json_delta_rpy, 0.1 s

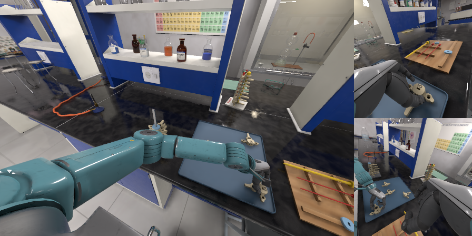R 501 -404 323, -27 39 -88, 82 58 0, 28, tips 16 17 106, 16 76 107, 6 44 74. L 430 -197 34, -25 -43 -87, -87 50 0, 28, tips 15 -17 124, 15 -77 125, 6 -43 74. Base. Head 23 40. Camera 128 33 528, 71 30 -64, 40 -92 0

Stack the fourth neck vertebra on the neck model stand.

{"left": {"position": {"x": -0.2, "y": 0.1, "z": -3.5}}}
